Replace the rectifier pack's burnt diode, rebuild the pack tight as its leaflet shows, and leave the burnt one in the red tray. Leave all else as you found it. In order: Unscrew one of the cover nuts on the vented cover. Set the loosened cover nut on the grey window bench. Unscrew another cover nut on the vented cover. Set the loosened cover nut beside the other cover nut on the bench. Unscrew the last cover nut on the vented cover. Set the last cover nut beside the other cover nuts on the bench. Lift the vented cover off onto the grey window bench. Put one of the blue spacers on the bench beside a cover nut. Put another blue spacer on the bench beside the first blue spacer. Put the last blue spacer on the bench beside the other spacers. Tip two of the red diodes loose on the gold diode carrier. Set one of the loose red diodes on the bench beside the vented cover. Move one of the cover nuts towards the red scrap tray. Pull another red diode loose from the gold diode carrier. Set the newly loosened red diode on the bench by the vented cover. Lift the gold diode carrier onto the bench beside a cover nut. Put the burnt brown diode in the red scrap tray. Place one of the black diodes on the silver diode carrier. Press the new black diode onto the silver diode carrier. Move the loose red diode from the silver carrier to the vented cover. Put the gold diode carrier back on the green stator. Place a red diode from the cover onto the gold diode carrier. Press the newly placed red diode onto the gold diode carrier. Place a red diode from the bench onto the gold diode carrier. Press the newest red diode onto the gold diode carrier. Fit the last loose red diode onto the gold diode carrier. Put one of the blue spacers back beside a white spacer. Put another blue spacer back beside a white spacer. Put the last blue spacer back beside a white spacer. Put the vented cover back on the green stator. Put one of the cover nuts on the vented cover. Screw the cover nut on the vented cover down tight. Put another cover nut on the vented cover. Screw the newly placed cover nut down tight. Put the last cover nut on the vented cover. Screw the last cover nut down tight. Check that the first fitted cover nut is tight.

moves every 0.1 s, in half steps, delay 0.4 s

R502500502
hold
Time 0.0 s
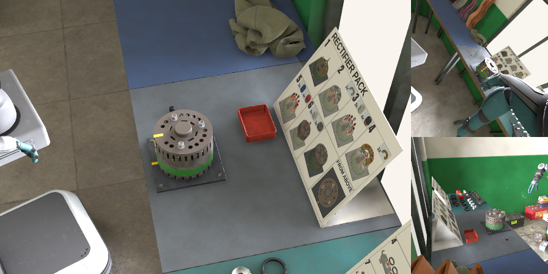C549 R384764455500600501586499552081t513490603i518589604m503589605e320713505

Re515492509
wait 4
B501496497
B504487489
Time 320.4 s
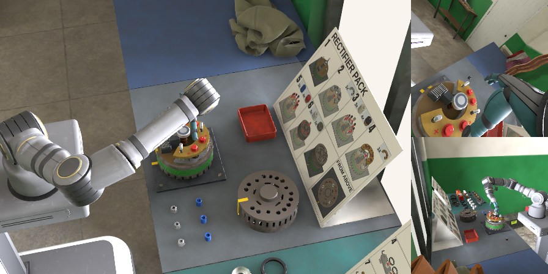C549 R481780502499600500480500598081t513472593i519605594m504608594e426752435

hold
R504504502500498500500t500501500i500499500m500499500
R508508503500494500500t500502501i500497501m500497500
R513516507500490500500
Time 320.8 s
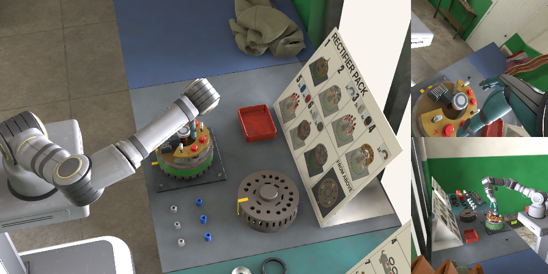C549 R481780502499600500480500598081t513489603i520590604m505590605e426752435

R515520509500488500500t500503501i500497501m500497500
R519524508500486500500m500497500
R517524508500486500500t500503500i500498500m500497500
R515522507500488500500t500505501i500499500
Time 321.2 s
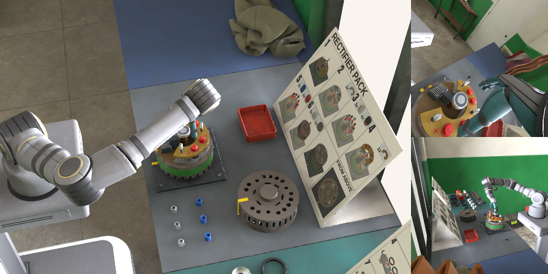C549 R482781502499600500477500597081t512491603i520587605m505588605e427753436

R511516505500492500500t500501500i501499500
hold
hold
R502500500
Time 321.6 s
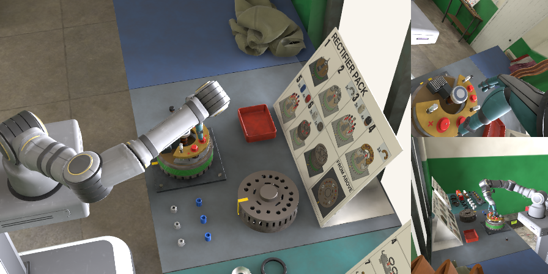C549 R485785504498600500470499595079t513494604i519585606m505585605e431755439

hold
hold
R500502500
R500506500
R500512498
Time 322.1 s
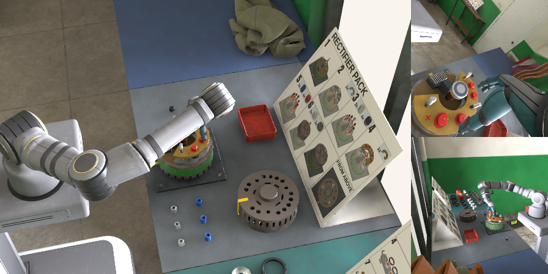C549 R486787504498600500466499594076t513495604i520584606m505584605e432756441

R502516498
R502518500e502516496
R500516500
R500514500
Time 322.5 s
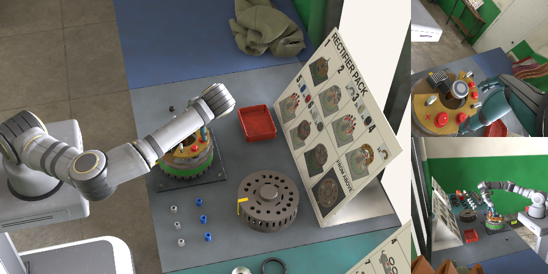C549 R486788504498600500466499594077t513495604i520584606m505584605e432756441

R500510500
R500506500
hold
hold
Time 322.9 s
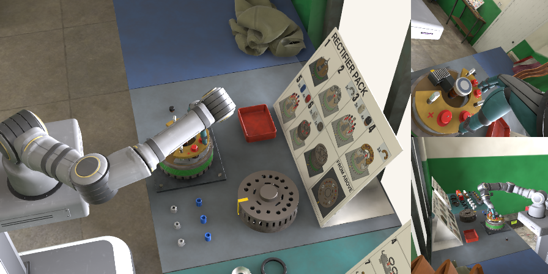C549 R486791504498600500466499594077t513495604i520584606m505584605e432758440

Rt500506500i500495500m500494501
Rt500511500i500489500m500488501
Rt500506501i500499500m500496500
Rt500515501i499496501m500493500
Rt501525500i499492501m500490499
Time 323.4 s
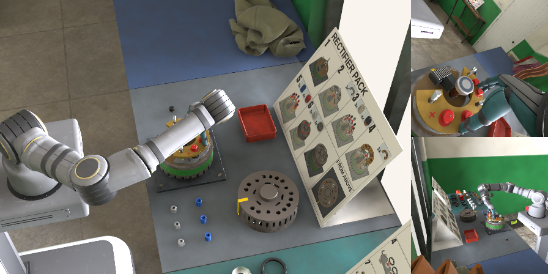C549 R486792504498600500467499594075t513496604i520583606m505584605e432759440

Rt501527499i499489501m500488499
Rt502527498i499487500m500486499
Rt502526497i498486500
hold
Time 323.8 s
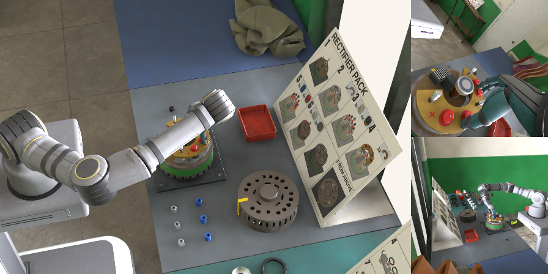C549 R486792504498600500466499594065t513501605i520579606m505579605e432759440

hold
hold
Rm501489499
hold
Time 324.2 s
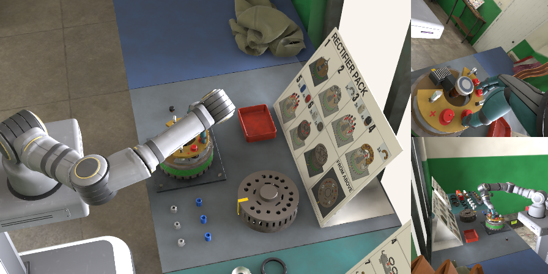C549 R486792504499600500467499594059t512504605i521577606m504576605e432758440

hold
hold
hold
hold
hold
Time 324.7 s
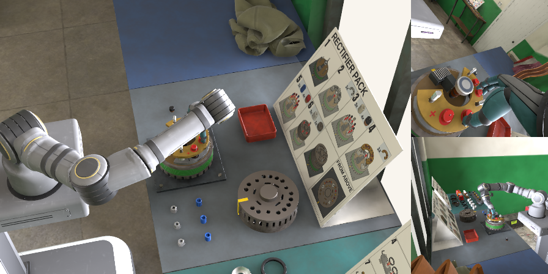C549 R486792504499600500467499594058t512505605i521577606m504576605e432758440

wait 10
R500502502i497488500m502489499
hold
R500498502
R500496500
R500494500
R500492500
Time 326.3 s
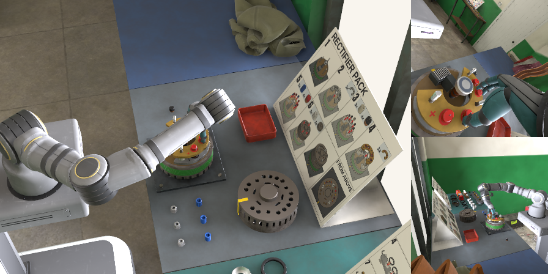C549 R486792504499600500467500594058t512505605i521576606m505575605e432758440

R500490500i498488500
R500492502
R500494502
Rt500492500i500500499m501500500
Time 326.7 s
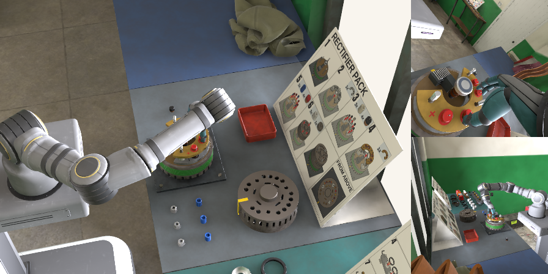C549 R486791504498600500466500594057t513506605i520576606m505575605e432758440

Rt500487500m500502500
Rt499483500
Rt500488499
Rt500495499
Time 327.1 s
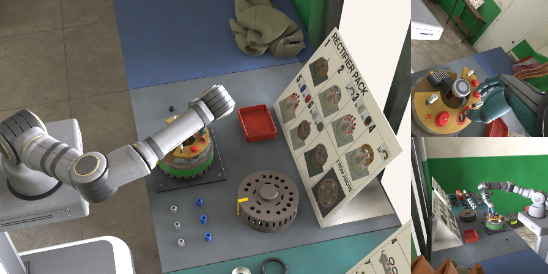C549 R486789504499600500467500594037t513519604i520569606m506569605e432757440

Rt500501500
Rt500504500
hold
hold
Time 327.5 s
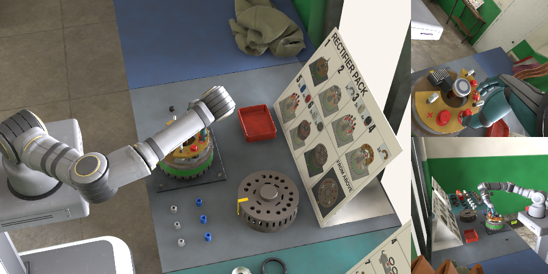C549 R486790504498600500466500594057t512503604i520573605m505572605e432757440

hold
hold
hold
hold
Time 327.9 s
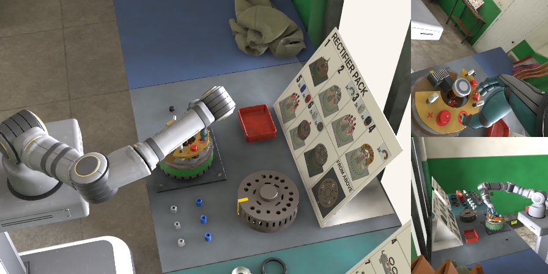C549 R486790504498600500466499594055t512505604i520573605m505572605e432757440

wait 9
R500492498500502500500
R500486498500506500500
R500476500500512500500
R502470500500516500500
R502466500500518500500
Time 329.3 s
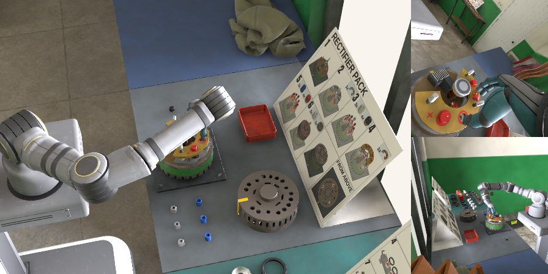C549 R486790504498600500466499594054t513506604i520573605m505572605e432757440

R500466500500518500500
R500472500500514500500
R500480500500510500500
R500488500502506500500
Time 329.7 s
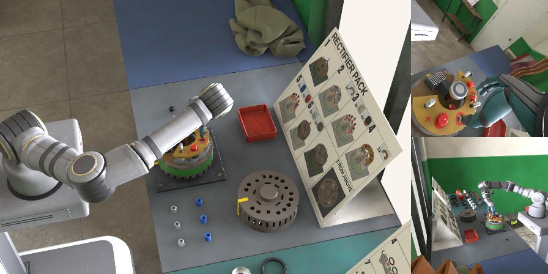C549 R486786504498600500473499596054t513506604i520573605m505572605e431755439

hold
hold
hold
hold
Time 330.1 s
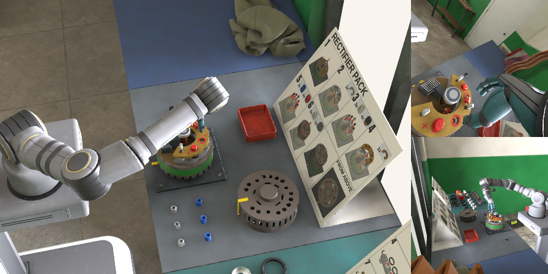C549 R487781504498600500482500598054t513506604i520573605m505572605e430752439

Rt500499501i499502501m500496499
Rt500494501i497508501m499484491
Rt500488500i495512500m499468475
Rt500486499i495513498m500470462
Ri495508497m501482467
Rt500494499
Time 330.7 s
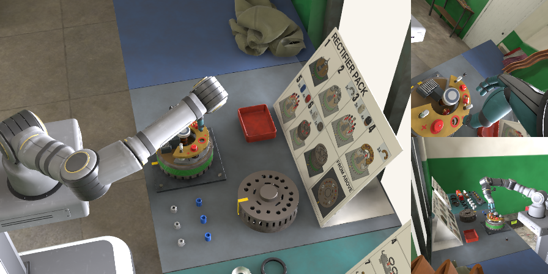C549 R486780504499600501483499599055t512505605i520574606m505570605e429752438

hold
hold
R502500500498508502500t500501500i500502499
R502500500498516502500t500502501i500499500
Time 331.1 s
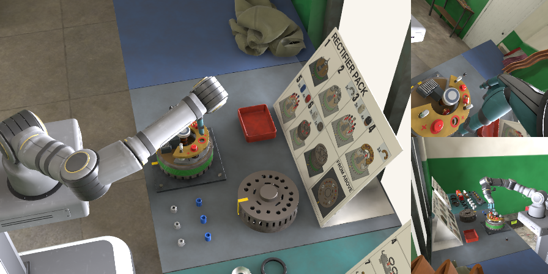C549 R486780504499600501483499599058t512492604i514588604m505538569e429752438

R500500500498526504500t500504501
R500500500501534506500t500506501i500499500e482496484
R500502500501538508500t500507502i500499500m500500499
R502502500501540508500t500513502i500492501m500500497
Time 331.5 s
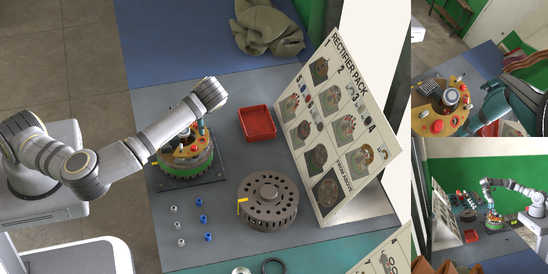C549 R487780504498600501486499599058t513490603i513585605m505537563e429751438

R500500502501540508500t500503500i500501499m500500499
R500500500503540508500t500501499i500504498m500500501
R500502502503540508500t500498499i500507498
R502502500503540506500t500501499i500502498m500500501
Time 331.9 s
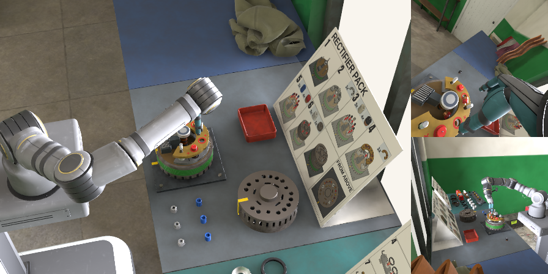C549 R487781504494600501507499600049t513496605i513579607m505537562e425750435

R502502502503540506500t500503500i500498498
R502500500503538506500t500504500i500496498
R500500500505538508500t500504500i500500499e477482492
R500500500505540506500i500496500
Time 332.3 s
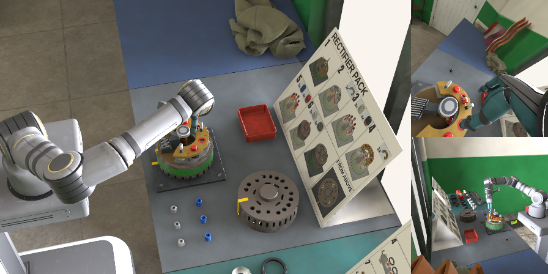C549 R487781505490599504532499595044t513500605i513577607m505537563e421746433

R500502500505540506500t500503500i500495500
R500502500505540506500t500506500
R500502500505540506500t500503500i500495500
R500502500507540505500t500505500i500495500
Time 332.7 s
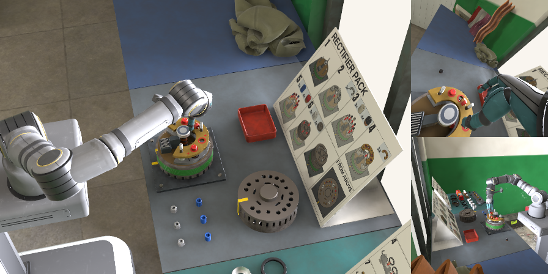C549 R487781505488599508552499585039t513504605i513574605m505537563e417743432

R500502500506538503500i500495500
R500502500506538503500t500505500i500495500
R500502500506540503500i500495500e472462517
R500502500506540503500t500504500i500495500
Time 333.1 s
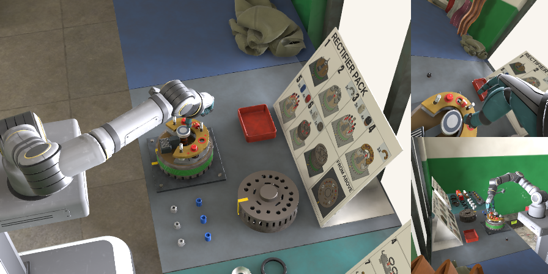C549 R487782505487598515573499569032t513508605i513569605m505537563e412737432

R500500500506532503500t500504500i500496500
R502500500504524502500t500505500
Rt500505500
R502500500500506500500t500503499i500496499
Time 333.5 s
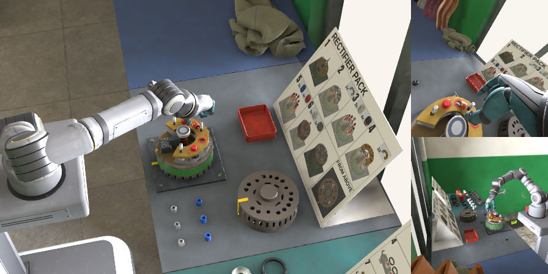C549 R487782505489597522588499548024t513513605i513563605m505537563e407730434

Rt501511497i501488497m500500498
R500500500t500503499i500497499m500500499
Rt501509498i501493498m500500498
Rt499496502i499507502m500500501
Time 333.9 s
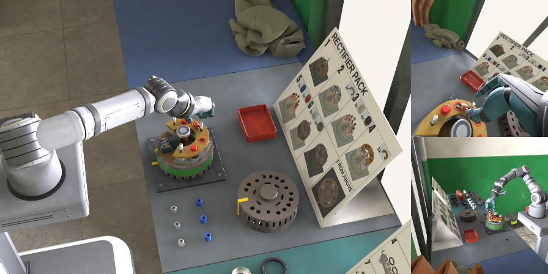C549 R487782505492596526595499533017t513518605i513559605m505537563e403724438

hold
hold
hold
Rt500499500
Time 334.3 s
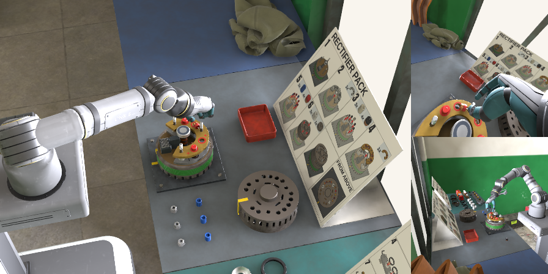C549 R487782505492596526595499532008t513524603i514552604m505537561e403724438

Rt500502500i500498500
R500504502494498499500
R501508506488494497500
R499512510483492494500
R499512510483492494500
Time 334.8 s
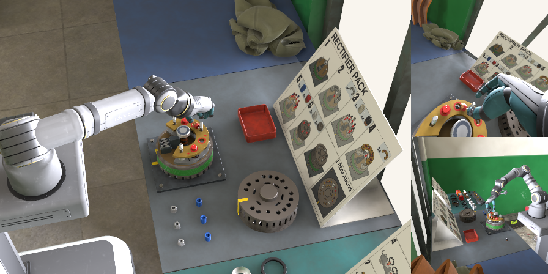C549 R487782505492596526595499532014t513521605i513558606m505537562e403724438

R499508506487494495500
hold
hold
hold
